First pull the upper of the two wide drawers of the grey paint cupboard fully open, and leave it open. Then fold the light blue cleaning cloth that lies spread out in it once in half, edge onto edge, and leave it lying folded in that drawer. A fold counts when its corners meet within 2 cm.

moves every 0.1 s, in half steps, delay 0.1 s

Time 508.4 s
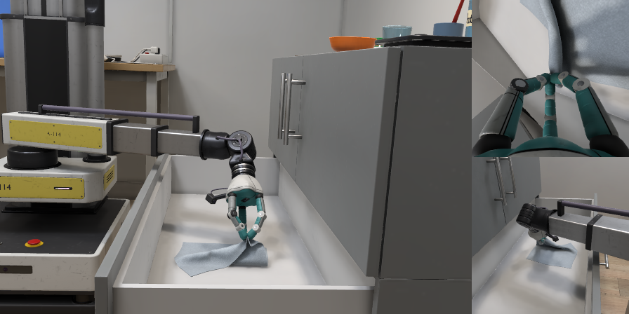C510 R509597517506571430580539546000t500493646i507504646m493504646e482553569

hold
hold
hold
R502504508502500498500
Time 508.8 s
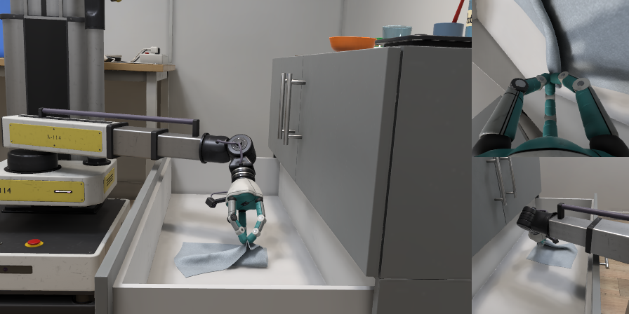C510 R509597517506571430580539546000t500493646i507504646m493504646e482554569

R506508516506498498500
R512512528508498498500
R517516536512498498500
R517520540516498498500
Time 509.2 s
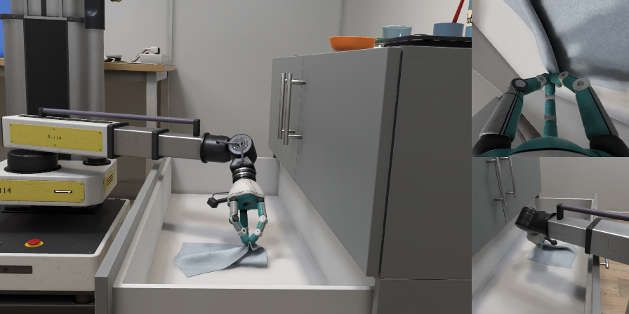C510 R511600523508575434580535549000t500493646i507504646m493504646e483554571

R517522540518498498500
R517524540520500500500
R517524538520500500500
R515522534518498500500
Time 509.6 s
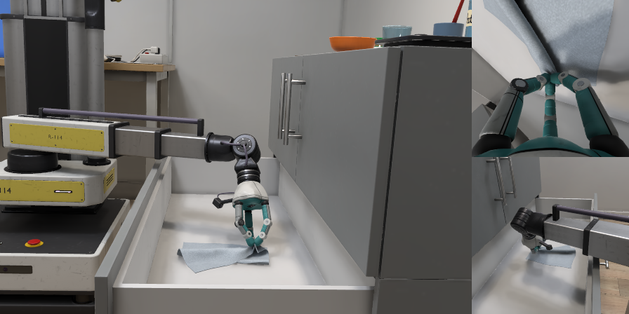C510 R515605531509583445580527554000t500493646i507504646m493504646e486554573

R512518528516498500500
R510514522514500502500
R506508514510500502500
R504504508506500500500
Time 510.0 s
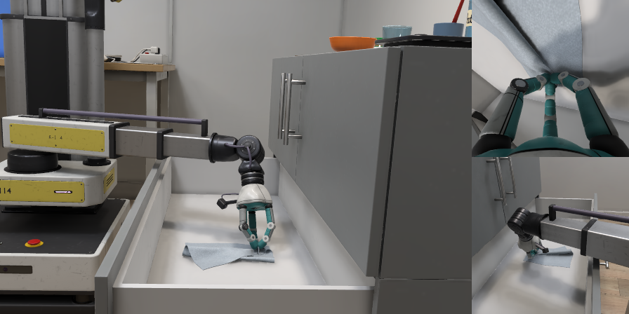C510 R517608536509588453579523557000t500493646i507504646m493504646e488554572

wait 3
Rt500523485i472485478m528484478
Rt500512491i483491487m517490487
Rt500496497i500501497m500500497
Rt500487500i510507501m490506501
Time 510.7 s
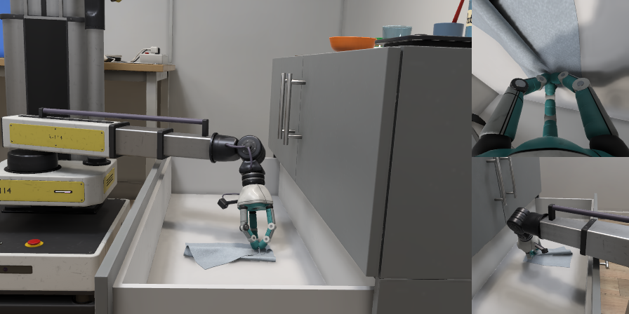C510 R517608536509588454579522557000t500492646i507503646m492504646e488554572

Rt500486501i512508501m489508501
Rt500488502i512508502m489508502
Rt500496501i505503501m495503501
hold
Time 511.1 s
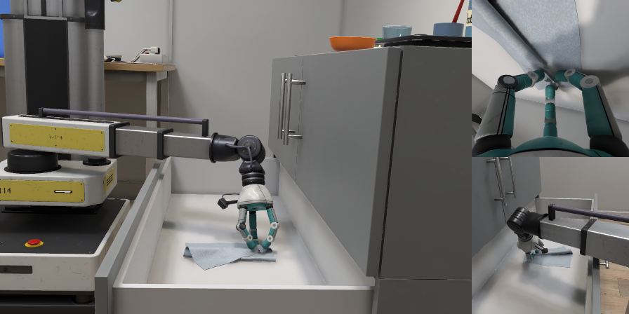C510 R517608536509588454579522557026t500478646i517510645m482511646e488554572

R500498500498500500500t500502500i501500501m502499500
R500492504492500498500t500506498i496498498m507496497
R502484508486500496500t500508497i492495497m510494496
R504474518478500494500t500499500i501501501m499501501
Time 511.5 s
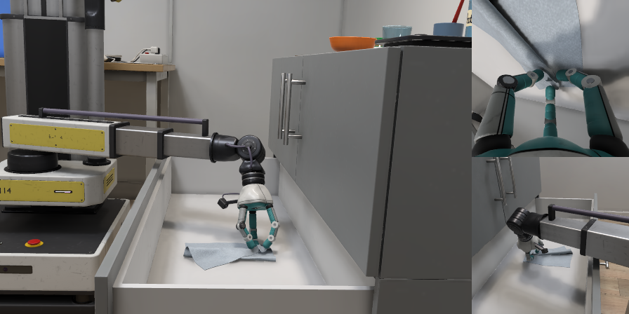C510 R517607537510586451579523556020t500482646i516509645m485509645e487554575

R506468522474500494500
R506470522476500496500
R504478516484500496500
R502488510492500498500
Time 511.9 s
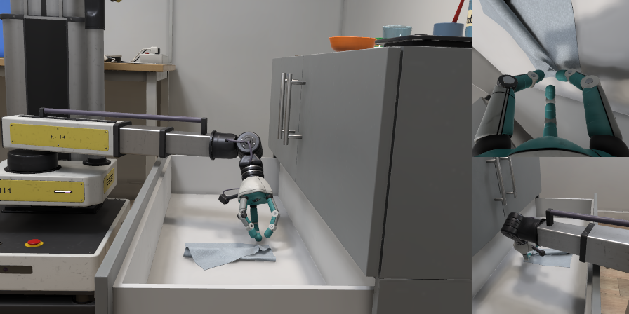C510 R519601541512577437580529552024t500480646i517510646m483510647e487554585

hold
hold
Ri501500500
R500498500
R500486500e500488500
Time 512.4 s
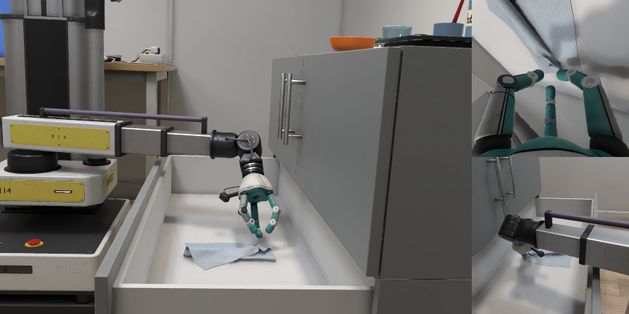C510 R519600541513575436580530551026t500479646i518510647m482511647e486554586

R500470500e500472500
R500454500e500458502
R500444500e498454504
R500442500e498452506
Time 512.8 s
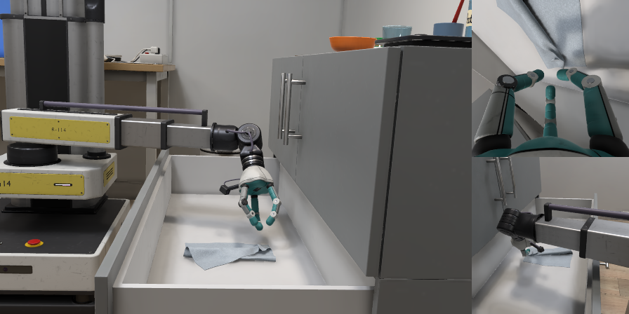C510 R519592541513575435580530551026t500479646i518510647m482511647e486546586

R500446500e498454502
R500456500e500454498
R500472500e500468496
hold
